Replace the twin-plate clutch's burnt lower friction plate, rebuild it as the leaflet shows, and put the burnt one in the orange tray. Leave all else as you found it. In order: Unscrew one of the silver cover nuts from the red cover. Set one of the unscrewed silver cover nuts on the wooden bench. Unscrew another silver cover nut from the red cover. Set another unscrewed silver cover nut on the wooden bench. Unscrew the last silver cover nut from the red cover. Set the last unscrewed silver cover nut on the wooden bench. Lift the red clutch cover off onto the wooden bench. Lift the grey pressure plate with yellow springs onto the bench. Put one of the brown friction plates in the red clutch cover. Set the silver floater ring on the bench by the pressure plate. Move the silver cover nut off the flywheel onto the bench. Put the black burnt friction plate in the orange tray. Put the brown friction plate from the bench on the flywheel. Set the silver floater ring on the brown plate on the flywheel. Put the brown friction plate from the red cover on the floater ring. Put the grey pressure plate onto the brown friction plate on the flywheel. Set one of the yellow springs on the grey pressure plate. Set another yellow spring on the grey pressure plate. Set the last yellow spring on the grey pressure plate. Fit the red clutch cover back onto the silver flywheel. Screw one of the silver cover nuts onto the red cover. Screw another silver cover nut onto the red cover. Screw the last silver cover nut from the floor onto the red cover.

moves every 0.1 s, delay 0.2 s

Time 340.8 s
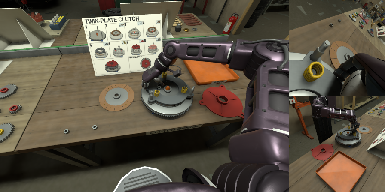C551 R504603344508600501402508483065t506476596i519555608m503552609r492534555l482533550e575542311 E487552

hold
R505498500
R506497500
R506496500i499486496
hold
R505495499i498485496
R505494499
hold
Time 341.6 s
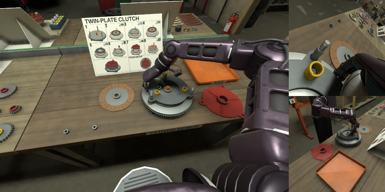C551 R505602344508600501402508483068t506476596i519557608m503554609r492534555l482533550e576542311 E487552

hold
Ri500485497
hold
hold
hold
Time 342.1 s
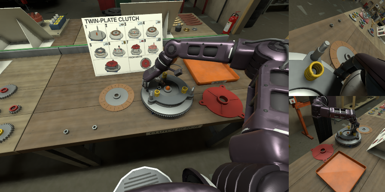C551 R505602344509600501402509483069t506476596i520559608m503556610r492534555l482533550e576542311 E487552

hold
R502498499i498484496
R499499498
R498499498
R497498498
R497496498
R497494498
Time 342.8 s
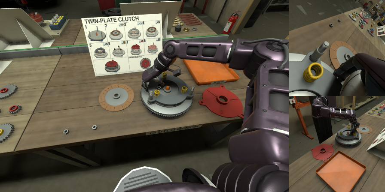C551 R504602344509600501402509483065t506476596i518555608m503552609r492534555l482533550e574542311 E487552

Ri500491498
Ri500492498
hold
hold
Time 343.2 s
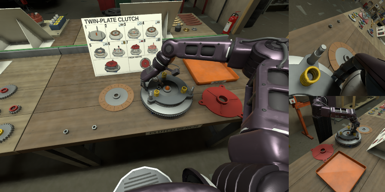C551 R503601344508600501402509483061t506476596i518551607m503549607r492534555l482533550e574541312 E487552

Rt500502501i501506501m500509501
Rt500504502i500509500m501509499
Rt500504502i499509500m501509499
Ri499509499m500509499
Ri499504499m499506499
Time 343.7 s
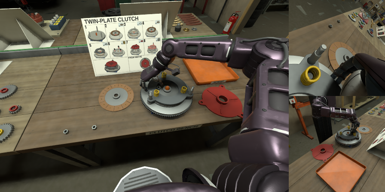C551 R503601344508600501402508483066t506479598i519558607m504557607r492534555l482533550e573541312 E487552

Rm499503499
hold
Ri500500499
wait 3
R499494499
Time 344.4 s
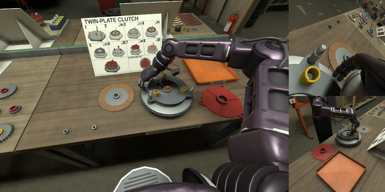C551 R502601344508600501402509483069t506480598i518562606m503562605r492534555l482533550e573541312 E487552

R499488499
R499484499
R500483499500501500500
R503476499500507503500e509487492
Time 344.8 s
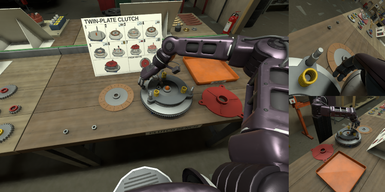C551 R502597344509600501402509483069t506480598i518562605m503562605r492534555l482533550e574540312 E487552

R506469499500514505500
R508470500500517506500
R508478501500518505500
R505487501500518503500
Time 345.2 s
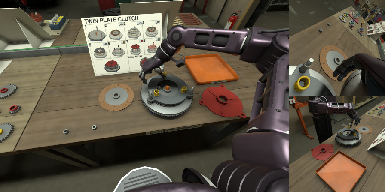C551 R504587344504600500400504496069t506480598i518562605m503562605r492534555l482533550e577535309 E487552

R503494501500519501500
R502496500500519500500
R502497500500518500500
R502497500500518500500
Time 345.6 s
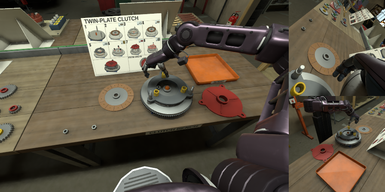C551 R506583345500600500402500522069t506480598i518562605m503562605r492534555l482533550e582533304 E487552

R502498501500519500500e504489494
R502498500500519500500
R502498500500519500500
R503499500500519500500
